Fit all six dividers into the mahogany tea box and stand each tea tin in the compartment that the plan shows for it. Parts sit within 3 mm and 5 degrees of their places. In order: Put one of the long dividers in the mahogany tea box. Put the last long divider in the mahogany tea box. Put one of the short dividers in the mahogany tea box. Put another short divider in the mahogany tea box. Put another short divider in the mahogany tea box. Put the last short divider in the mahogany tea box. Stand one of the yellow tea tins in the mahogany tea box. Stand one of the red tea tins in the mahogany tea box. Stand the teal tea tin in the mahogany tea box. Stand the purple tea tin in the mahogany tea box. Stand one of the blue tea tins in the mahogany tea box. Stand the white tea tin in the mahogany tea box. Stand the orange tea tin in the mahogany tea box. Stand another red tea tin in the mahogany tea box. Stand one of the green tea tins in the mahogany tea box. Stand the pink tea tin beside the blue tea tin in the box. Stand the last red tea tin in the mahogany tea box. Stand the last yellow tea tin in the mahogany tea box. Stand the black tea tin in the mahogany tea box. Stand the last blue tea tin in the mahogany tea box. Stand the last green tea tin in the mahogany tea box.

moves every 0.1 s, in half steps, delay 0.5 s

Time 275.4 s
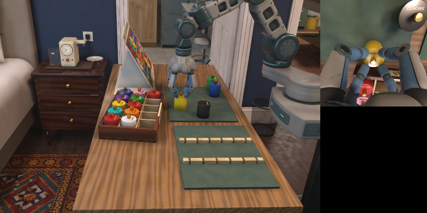C525 R526622552500600500432500427031t500475658i525500657m500525658r475500658e588523565

R500502500t500504498i492500496m500491496r510500495
Rt500503499i495500498m500495498r505500498
Ri496500499m500497499r504500499
Rt500503499i496500498m500496498r504500498
Rt500503499i495500498m500495498r505500498
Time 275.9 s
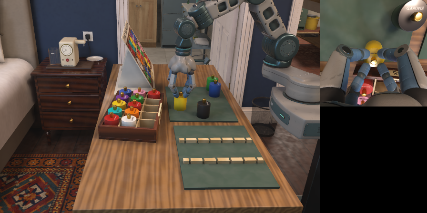C525 R526622552500600500432500427020t500480656i520500656m500519656r482500656e588523565

Rt500504498i493500497m500495497r506500497
Rt500504499i493500497m500494498r507500497
R500496500t500503499i495500498m500497499r505500498
R500488500
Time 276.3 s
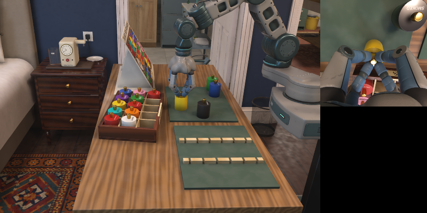C525 R526622552500600500432500427013t500483655i516500654m500514654r486500654e588523565

R500478500
R500460498
R494446496i494500497
R480446490t500504498i492500496m500495497r507500496
